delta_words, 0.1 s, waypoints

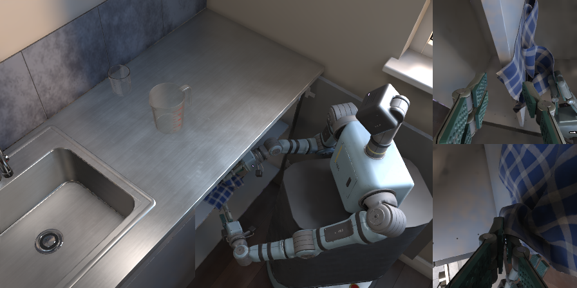R 94 1486 1015, -83 41 -38, 37 91 17, 2. L 99 1564 893, -26 27 93, -7 -96 26, 46. Camera 2090, 3 78 62, 100 -4 0

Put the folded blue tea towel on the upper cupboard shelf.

R away 1 close 2 L left 7 down 2 away 19 ccw 2
